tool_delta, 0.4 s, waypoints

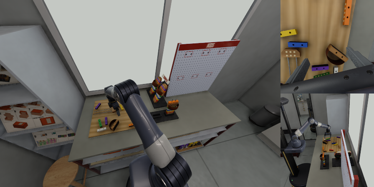R -213 691 508, 8 99 -12, 56 -14 -82, 98. Base. Head -12 43. Camera 843, 0 68 73, 100 0 0

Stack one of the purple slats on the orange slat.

R388441573516499533500 B500500500
